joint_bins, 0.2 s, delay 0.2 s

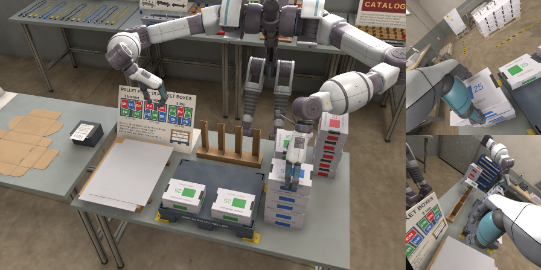R joints 87 70 -43 97 116 -92 -62, 631 -421 1082, 0 0 -100, 2 100 0, 31, tips 22 32 153, 30 83 155, 6 84 155. L joints 120 47 -96 99 59 -65 62, 840 200 998, 0 0 -100, -100 -4 0, 106, tips 22 4 153, 30 -123 155, 6 -123 154. Torso joints 436. Base. Camera 1796 176 2035, -70 -23 -67, -27 96 -5

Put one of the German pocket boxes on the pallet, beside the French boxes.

128 129 128 129 128 128 128 67 128 128 128 128 128 128 128 128 128 131 128 131 130 133 127 121 196 128 128 128 128 128 128 128 128 128 128 128 128 128
